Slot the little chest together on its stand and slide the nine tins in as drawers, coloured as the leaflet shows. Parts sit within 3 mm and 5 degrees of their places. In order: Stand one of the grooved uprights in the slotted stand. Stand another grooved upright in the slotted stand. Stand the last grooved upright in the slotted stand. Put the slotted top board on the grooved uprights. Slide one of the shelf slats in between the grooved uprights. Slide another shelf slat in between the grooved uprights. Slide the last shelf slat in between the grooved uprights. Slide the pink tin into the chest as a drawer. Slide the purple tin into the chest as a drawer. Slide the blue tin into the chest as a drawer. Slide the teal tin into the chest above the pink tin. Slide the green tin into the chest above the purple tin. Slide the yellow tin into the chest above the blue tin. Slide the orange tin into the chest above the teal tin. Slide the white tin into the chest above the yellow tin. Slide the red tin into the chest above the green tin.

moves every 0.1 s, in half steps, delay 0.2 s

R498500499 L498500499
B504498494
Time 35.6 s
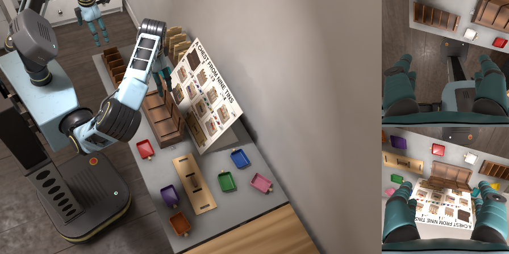C560 R488740434500600500438500579112t519434631i519566631m481566631r481434631e469691360 L427744491500600500562500422112t519566631i519434631m481434631r481566631e375725534

B513492480
B524484462
B532477448
R514504494 L514500494 B536474442
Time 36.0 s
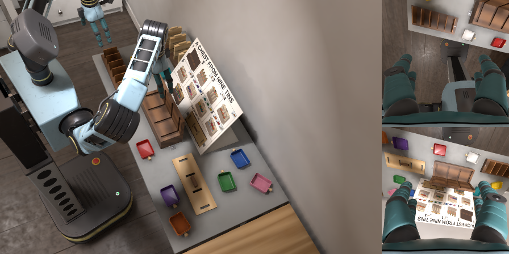C560 R489740433500600500440500580112t519434631i519566631m481566631r481434631e470691359 L430744491501600500560499420112t519566631i519434631m481434631r481566631e381725535

B535475444
B529479453
B519487469
hold
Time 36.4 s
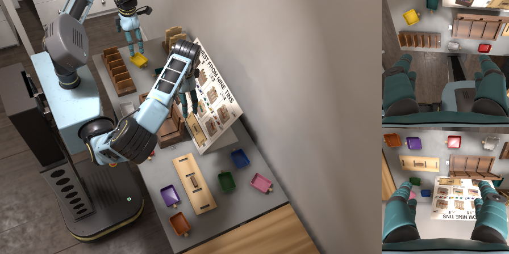C560 R514741414499600500455500589112t519434631i519566631m481566631r481434631e478691346 L465745482499600500545500411112t519566631i519434631m481434631r481566631e418725535

hold
hold
hold
hold
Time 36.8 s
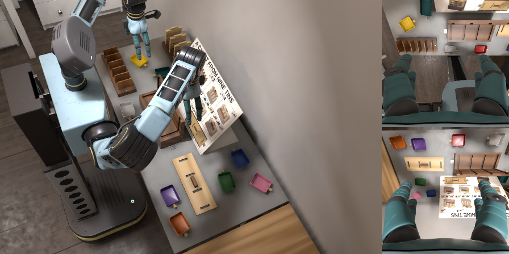C560 R515740409500600500459500591112t519434631i519566631m481566631r481434631e479691342 L469744479500600500542500409112t519566631i519434631m481434631r481566631e430725533

hold
hold
hold
hold
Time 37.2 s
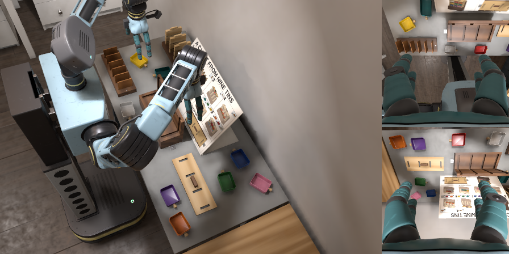C560 R516740409500600500459500591112t519434631i519566631m481566631r481434631e480691342 L470744479500600500542500409112t519566631i519434631m481434631r481566631e430725533

hold
hold
hold
R509506491506506499500t500502500i500498500m500498500r500502500e510514481 L507500509492496495500t500498500i500502500m500502500r500497500e483502508
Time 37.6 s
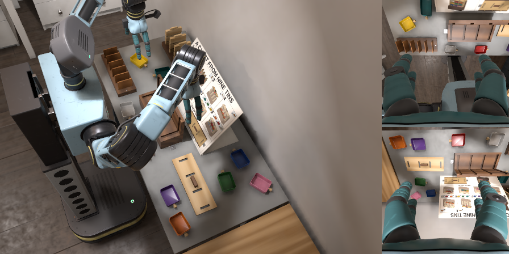C560 R515740410500600500459500591112t519434631i519566631m481566631r481434631e480691342 L470744479500600500542500409112t519566631i519434631m481434631r481566631e430725533

R520516480516516498500t500512500i500488500m500488500r500512500e513526459 L520500522483490492500t500488500i500512500m500512500r500488500e462506518
R542532464530530497500e512546429 L542500543466482484500t500488500i500512500m500512500r500488500e432516531
R562544448543542497500t500511500i500489500m500489500r500511500e507566404 L560500561450476476500t500489500i500511500m500511500r500489500e421534538
R577554438551550496500t500511499i500490499m500490499r500510499 L572502574439472471500t500489500i500511500m500511500r500489500e417556539
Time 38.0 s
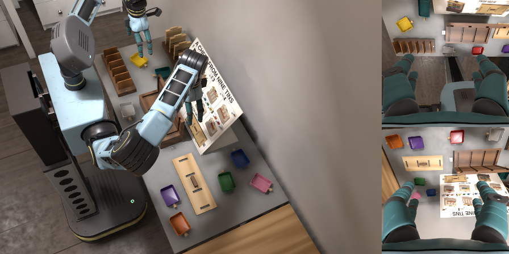C560 R518742408500600505463495593102t519442632i519559632m481559632r481441632e481693339 L472744482503600494545493411102t519559632i519440632m481440632r481559632e427725535

R582560433557556496500t500511500i500489500m500489500r500511500 L580504581435468469500t500489500i500511500m500511500r500489500
R584564431559558494500t500511500i500489500m500489500r500511500 L583504586433466467500t500489500i500511500m500511500r500489500
R584566431559558494500t500512500i500488500m500488500r500512500 L583506586433464467500t500489500i500511500m500511500r500489500
R579564438555556496500t500512500i500489500m500489500r500511500e474630423 L581506583433466467500t500489500i500511500m500511500r500489500
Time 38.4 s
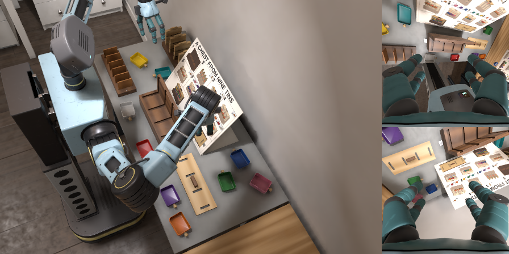C560 R532751398508594534492466594075t519455631i519547631m481547631r481453631e482707321 L485745493522590462554457428075t519545631i519454632m481454632r481546631e414733540

R574562446553552496500t500512500i500489500m500489500r500511500e451570450 L578506581437466469500t500489500i500511500m500511500r500489500
R574562446551554496500t500512500i500488500m500488500r500512500 L578506581437466469500t500488500i500511500m500511500r500488500
R579562438555558494500t500505500i500488500m500488500r500512500 L577506583435464469500t500488500i500512500m500512500r500488500
R582564431557560494500t500506500i500494500m500494500r500506500 L581508583431464466500t500494500i500512500m500512500r500488500
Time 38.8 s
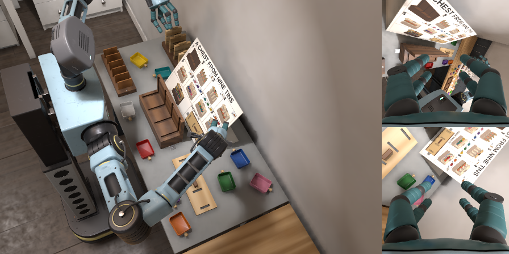C560 R545760390521580557516440578051t519468631i519535631m481535631r481465631e478729306 L498745505543568440554428457052t519533631i519464632m481464632r481535632e406742543

R587564427559562494500i500494500m500494500r500506500 L585508584429464466500t500495499i500506499m500506499r500494499
R589566425559562494500t500505499i500494498m500494498r500506498 L585510584431462466500
R589566427559564494500t500501500i500498500m500498500r500502500 L584512582431460468500t500494499i500507498m500507498r500494498
R580564434553560496500i500499500m500499500r500501500 L566520574438456475500t500499500i500502500m500502500r500498500
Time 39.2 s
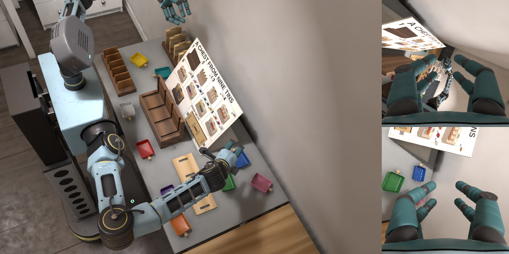C560 R561772380546554570537416540031t519477631i519524631m481524631r481476631e470731303 L513745520568527431541409504028t519522631i519477631m481477631r481522631e403749543

R568558445545556495500 L547530564447454484500t500497500i500507499m500507499r500494499
R556550462533552494500 L528538555456452495500t500502501i500499501m500499501r500501501
R539540490515556492500 L512550552459444506500
R520528522499560490500 L503562549460436514500t500502500
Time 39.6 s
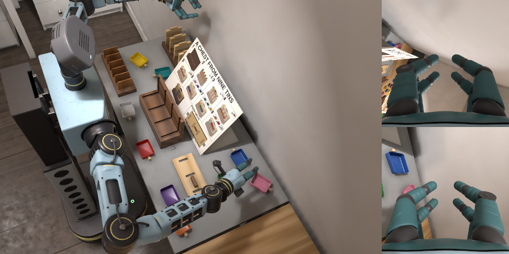C560 R576782370570532564542409499029t519478631i519523631m481523631r481478631e471742301 L525748533584495446522412543020t519518631i519482630m481482630r481518630e405757543

R498518552479560492500 L499572550460430518500
R481510564466556496500 L497576548461428522500
R472506555465540506500 L497580546461430524500
R472502539470526513500 L495578544461432524500e498608468
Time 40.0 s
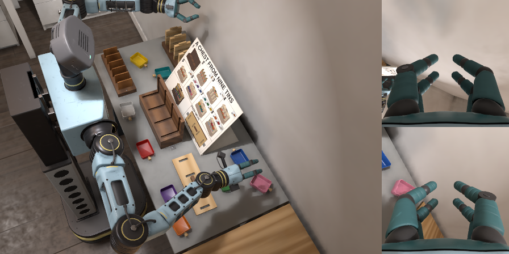C560 R580786374589527538534407487029t519478631i519522631m481522631r481478631e477747302 L526758543598492482506426567024t519520631i519480631m481480631r481520631e397760542

R476496519478510520500 L492568539463438524500e510604465
R481492508483502524500 L489554529469446523500
R481490504489496527500 L491538513475462523500
R484490502491494527500 L494526499479474522500
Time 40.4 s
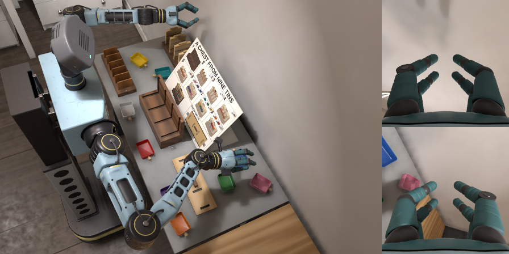C560 R576786380590538519540408498029t519478631i519522631m481522631r481478631e485750306 L526771551598506520487442581025t519520631i519480631m481480631r481520631e396775538

R484492502491492527500 L497518490481484522500
R484490502491492527500 L498514486481486522500
R483490504491494527500 L496514485483488522500
R483490504491494525500 L496514485486490521500
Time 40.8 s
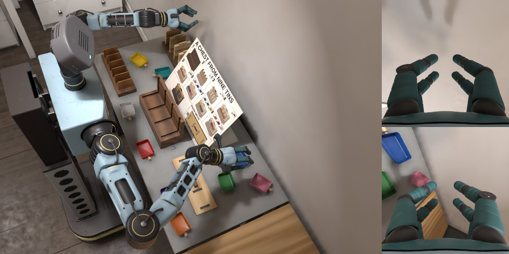C560 R573785381582553519554416505029t519478631i519522631m481522631r481478631e485749306 L525776551592522533481451585025t519520631i519480631m481480631r481520631e399779536

L495510489490494515500
hold
R496498500
R496498500500500502500
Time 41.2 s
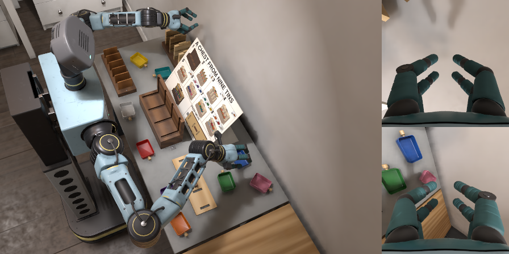C560 R570784381574564519564424511029t519478631i519522631m481522631r481478631e487749307 L525779549587534536482456588025t519520631i519480631m481480631r481520631e402779537

L498498500
hold
hold
hold
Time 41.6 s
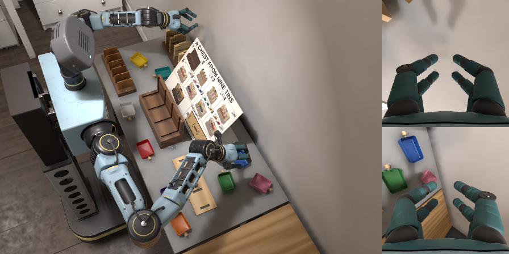C560 R570784381573565519564424511029t519478631i519522631m481522631r481478631e487749307 L525779549587535536482456588025t519520631i519480631m481480631r481520631e403779537

hold
L496496500
R496498498
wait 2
R498498500
hold
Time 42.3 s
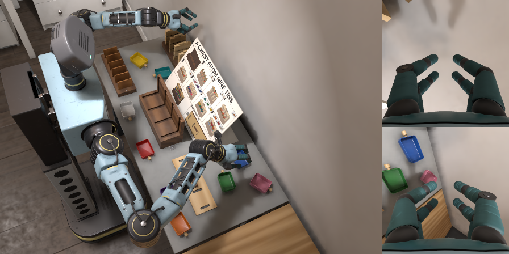C560 R570784381573565519565424511029t519478631i519522631m481522631r481478631e487749307 L524779549587535535482456588025t519520631i519480631m481480631r481520631e403778537

hold
R496498502498498504500 L496502498496498504500
R490494501494496513500 L497508494491494511500
R486492502492494521500 L497512490486492517500
R484490502491494525500 L498514486486490521500
R483492504491494527500 L496514485485490523500
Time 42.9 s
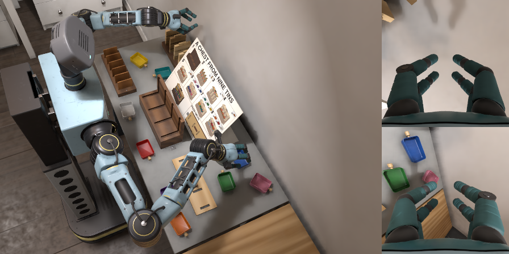C560 R569784381571567519566426512029t519478631i519522631m481522631r481478631e487749307 L524779549586537536482457589025t519520631i519480631m481480631r481520631e403778537

R483490504491494527500 L496514485483490522500
R483490504491494527500 L495514487483490522500
R483490504489492527500 L495514487483490522500
R483490504491492527500 L495514487483490522500
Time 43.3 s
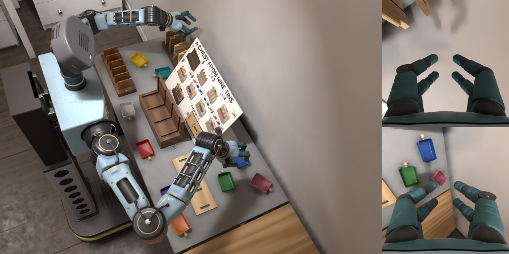C560 R567783382560578517576438519029t519478631i519522631m481522631r481478631e491749310 L524782547578551537481463591025t519520631i519480631m481480631r481520631e409779536

R483492504489494527500 L498514486483490522500
R483492504491494525500 L498514486483490522500
R483492504489494525500 L497514488483490522500
R483492504491494527500 L495514487486490521500
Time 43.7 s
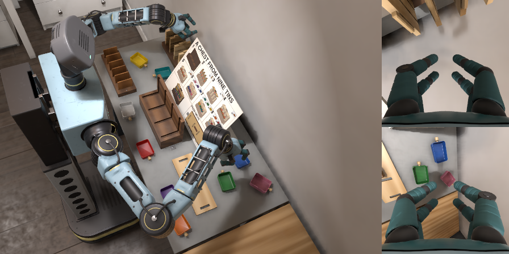C560 R564782382544589514585454526029t519478631i519522631m481522631r481478631e496750313 L523785544567565535480471594025t519520631i519480631m481480631r481520631e415779536

R483492504489494527500 L495514487486490521500
R483490504491494527500 L495514487485488523500
R483492504491494527500 L498514486483490522500
R483492504491494527500 L498514486483490522500
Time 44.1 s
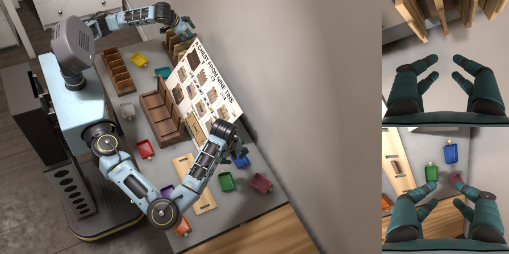C560 R561781383531595510589467531029t519478631i519522631m481522631r481478631e501750318 L523788542558575532478476595025t519520631i519480631m481480631r481520631e422778534

R485492504489494525500 L497514488483490522500
R485492504489492525500 L495516487483490522500
R485492504491494525500 L495516489483490522500
R485494504492494521500 L495514487484490520500
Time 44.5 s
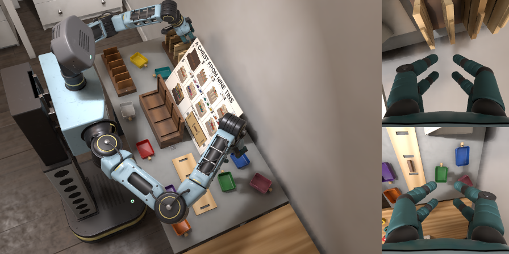C560 R558780383515599506592484536029t519478631i519522631m481522631r481478631e506750323 L523791540546585527475483595025t519520631i519480631m481480631r481520631e429777532

R488494503494496515500 L497514488486490521500
R492496501495498510500 L495514487485488523500
R494498499 L495516487483488522500
L495516487483490522500
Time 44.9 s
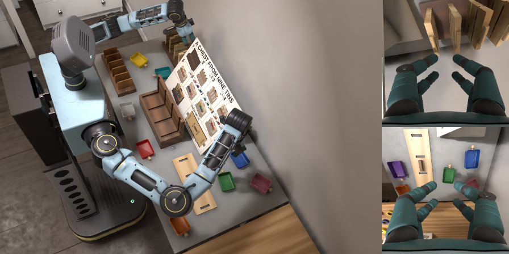C560 R556779384502600501592498540029t519478631i519522631m481522631r481478631e509750327 L522794538531593520470489595025t519520631i519480631m481480631r481520631e435776530

L497516488484490520500
L497514488486490521500
L497516488485490523500
L495514487485490523500
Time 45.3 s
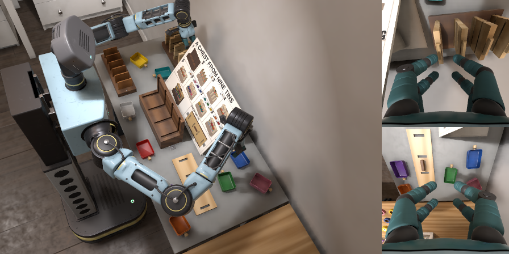C560 R556779384500600500592500540029t519478631i519522631m481522631r481478631e510750328 L521797535518598512465495594025t519520631i519480631m481480631r481520631e440774527

L495516487486490521500
L497512490486492517500
L497510494491494513500e517482492
L496504496493496507500e510482499
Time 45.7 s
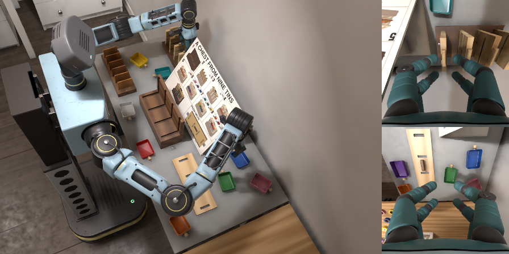C560 R556779384500600500592500540029t519478631i519522631m481522631r481478631e510750328 L521800533505600504460498592025t519520631i519480631m481480631r481520631e446772524

hold
hold
hold
hold
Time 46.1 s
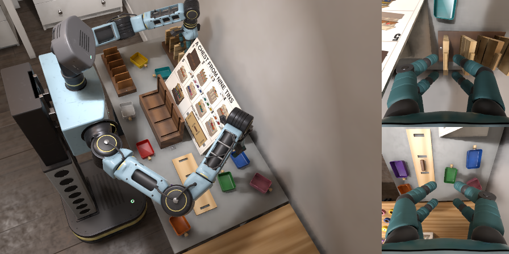C560 R556779384500600500592500540029t519478631i519522631m481522631r481478631e510750328 L521801532500600500458500591025t519520631i519480631m481480631r481520631e448770523

Le500490504
Le494474515
Le489460523
Le489450525
Le489446523
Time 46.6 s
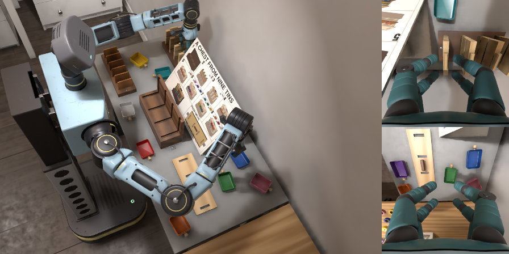C560 R556779384500600500592500540029t519478631i519522631m481522631r481478631e510750328 L521801532500600500458500591025t519520631i519480631m481480631r481520631e448768524

Le492444519
Le492444515
L498498502
hold
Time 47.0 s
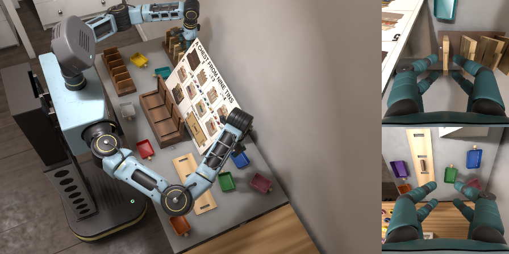C560 R556779384500600500592500540029t519478631i519522631m481522631r481478631e510750328 L521801532500600500458500591025t519520631i519480631m481480631r481520631e445759529

L498498502500500500500
hold
hold
L496500500
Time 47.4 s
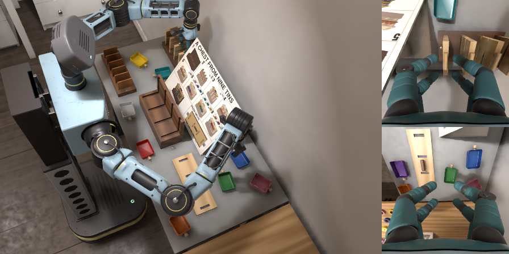C560 R556779384500600500592500540029t519478631i519522631m481522631r481478631e510750328 L521801532500600500458500591025t519520631i519480631m481480631r481520631e444755530

hold
L496504500
L498510500
L498522500
L498534500e500508498
L496540500
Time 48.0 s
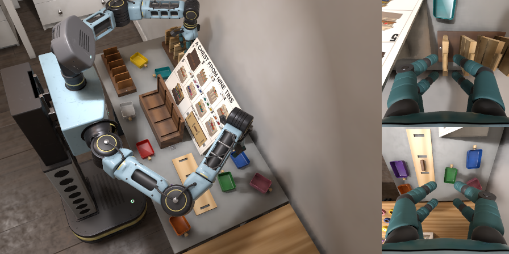C560 R556779384500600500592500540029t519478631i519522631m481522631r481478631e510750328 L521802532500600500458500591025t519520631i519480631m481480631r481520631e444755530

L496538500
L496530500t500495500i500506500m500506500r500495500
L498520500
L498512500r500495500
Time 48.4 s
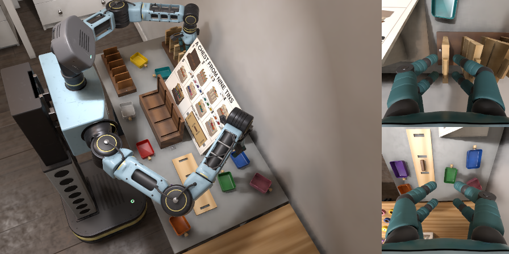C560 R556779384500600500592500540029t519478631i519522631m481522631r481478631e510750328 L521808532500600500458500591025t519520631i519480631m481480631r481520631e444757530

Lt500495500i500506500m500506500r500495500
Li500506500m500506500r500495500
Lt500495500i500506500m500506500r500495500
Lt500499499i500502499m500502499r500498499
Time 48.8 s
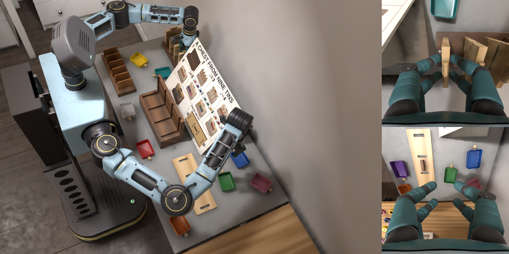C560 R556779384500600500592500540029t519478631i519522631m481522631r481478631e510750328 L521811532500600500458500591013t519515631i519486631m481486631r481515631e444758530

Lt500491496i500515493m500515493r500485493
L498498500t500482490i500528483m500528483r500472484
L498492500t500476487i500535476m500535476r500465477
L496480500
L496468500t500478488
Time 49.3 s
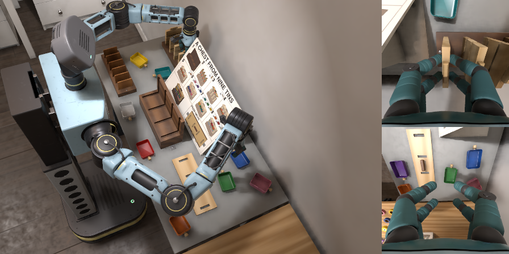C560 R556779384500600500592500540029t519478631i519522631m481522631r481478631e510750328 L521811532500600500458500591007t519512630i519489631m481489631r481512631e444758530

L496452500
L498436500
L498432500
L498440498
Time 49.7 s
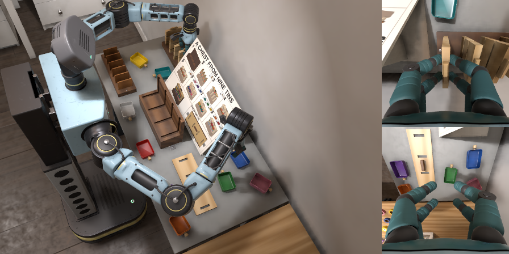C560 R556779384500600500592500540029t519478631i519522631m481522631r481478631e510750328 L521808532500600500458500591005t519511630i519490631m481490631r481511631e444756530

L498458498
L498476500
hold
hold
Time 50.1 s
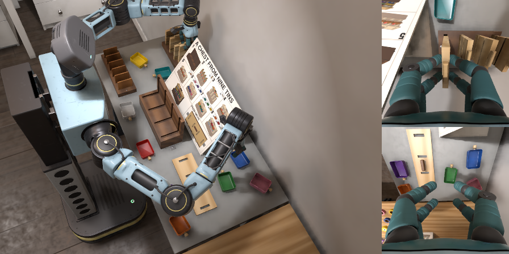C560 R556779384500600500592500540029t519478631i519522631m481522631r481478631e510750328 L521797532500600500458500591005t519511630i519490631m481490631r481511631e445753530

hold
L486484496
L476464495
L457432491
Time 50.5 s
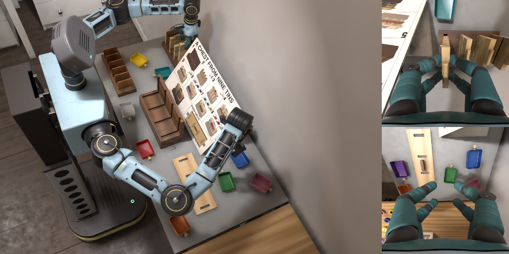C560 R556779384500600500592500540029t519478631i519522631m481522631r481478631e510750328 L521796532500600500458500591005t519511630i519490631m481490631r481511631e445752530

Re504500502 L443408488e465466524
L429388484498498502500e455452525
L426382476e455434521
L430396456498496502500e456430515
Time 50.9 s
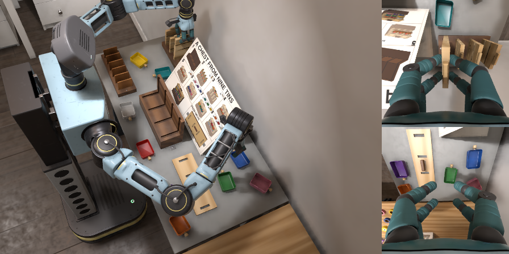C560 R556779384500600500592500540029t519478631i519522631m481522631r481478631e510750328 L515787531500600501458500591005t519511630i519490631m481490631r481511631e440749533

L441418429e465428506
L455448398e484442496
L464472373498498502500e505460489
L470486356498496504500e522474482
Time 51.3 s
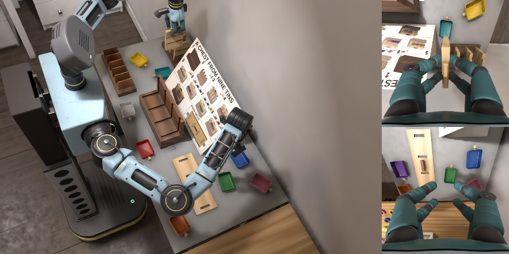C560 R556779384500600500592500540029t519478631i519522631m481522631r481478631e510750328 L504769524501600500456500590005t519511630i519490631m481490631r481511631e432738536

L472490350e533480477
L472492348e543480471
L472492348498498502500e550480463
L472492348e555478456
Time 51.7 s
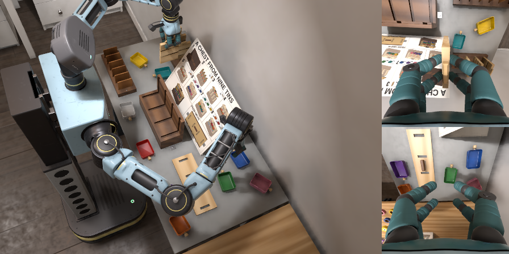C560 R556779384500600500592500540029t519478631i519522631m481522631r481478631e510750328 L500765501500600500455500589005t519511630i519490631m481490631r481511631e434732534

L472494348498498500500e560476446
L474494348496498500500e561474438
L474494348496496500500
L472494348
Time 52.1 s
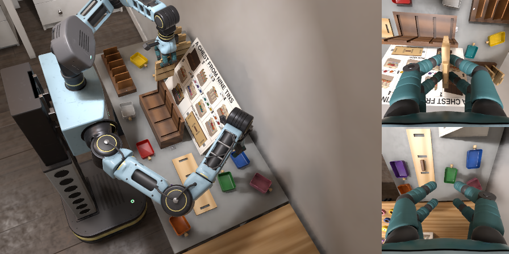C560 R556779384500600500592500540029t519478631i519522631m481522631r481478631e510750328 L496764476499600500454499589005t519511630i519490631m481490631r481511631e443728527

L474498350
L483516363498498502500
L495540381e551498417
L513576403498496500500e546518431
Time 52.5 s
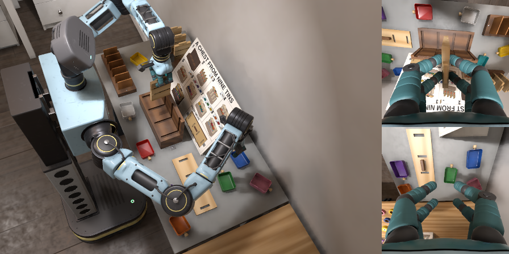C560 R556779384500600500592500540029t519478631i519522631m481522631r481478631e510750328 L492763447500600500452500588005t519511630i519490631m481490631r481511631e454723514

L527602422e543534440
L533612439e542556450
L534608451496498500500
L526590461
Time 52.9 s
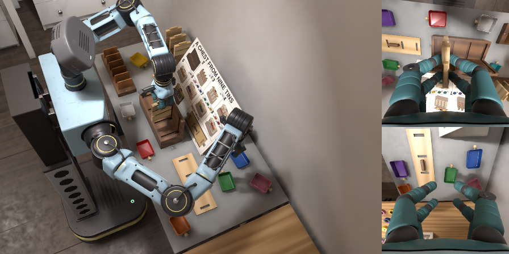C560 R556779384500600500592500540029t519478631i519522631m481522631r481478631e510750329 L495773432499600500451499587005t519511630i519490631m481490631r481511631e463725501

L519568472
L512544481
L507526489
hold
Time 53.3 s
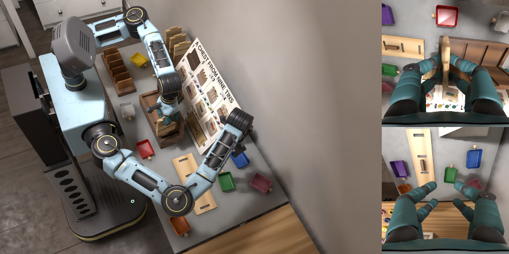C560 R556779384500600500592500540029t519478631i519522631m481522631r481478631e510750329 L500791424498600499450500586005t519511630i519490631m481490631r481511631e468734495

hold
hold
hold
L500502502
L502502504498500498500
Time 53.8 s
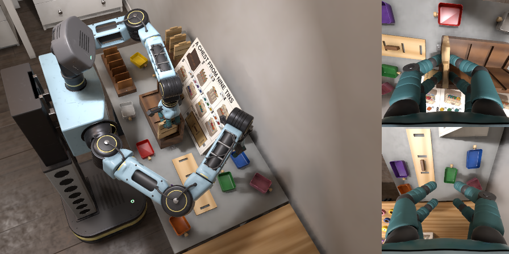C560 R556779384500600500592500540029t519478631i519522631m481522631r481478631e510750329 L501793423499600499450501587005t519511630i519490631m481490631r481511631e469735493

L505504507
L509502509
L509502507
L508500505
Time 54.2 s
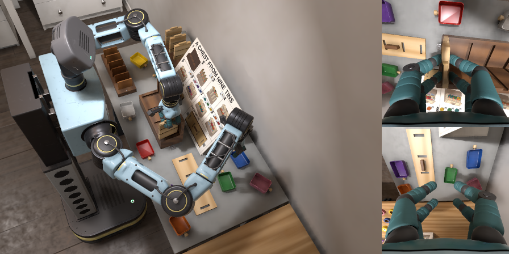C560 R556779384500600500592500540029t519478631i519522631m481522631r481478631e510750329 L502794424499600498450502586005t519511630i519490631m481490631r481511631e469736494

L504500500
L502498498
L502498496t500479489r500466477
L502498496500502498500
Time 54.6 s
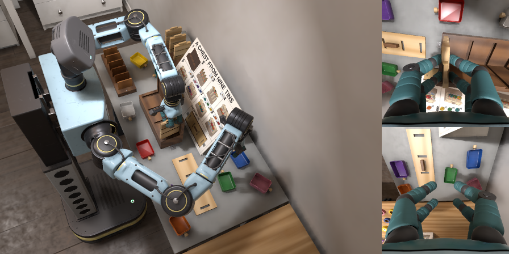C560 R556779384500600500592500540029t519478631i519522631m481522631r481478631e510750329 L504794424499600498450502587005t519511630i519490631m481490631r481511631e469736494

L502500500500504498500
L500500502500506498500
L500500504500508496500
L500500504500508496500
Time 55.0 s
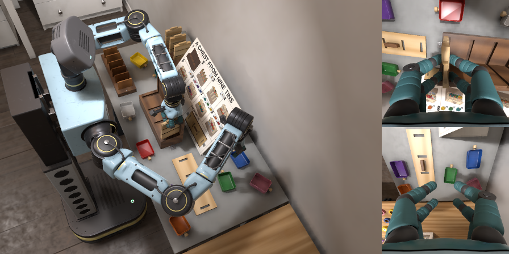C560 R556779384500600500592500540029t519478631i519522631m481522631r481478631e510750329 L504794424500600498451502587005t519511630i519490631m481490631r481511631e469736493

L499500506500510496500
L499502506500510498500
L497504506
L498508504500506498500
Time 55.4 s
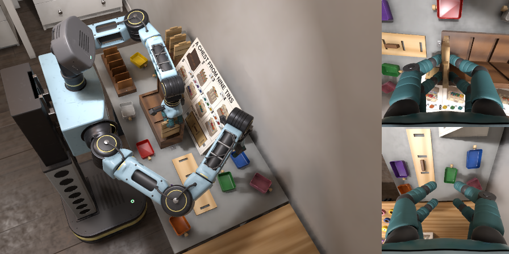C560 R556779384500600500592500540029t519478631i519522631m481522631r481478631e510750329 L505794425502600499455502589005t519511630i519490631m481490631r481511631e469736494

L498514504
R498498502 L496516502
L496516502500500500500
L498512502
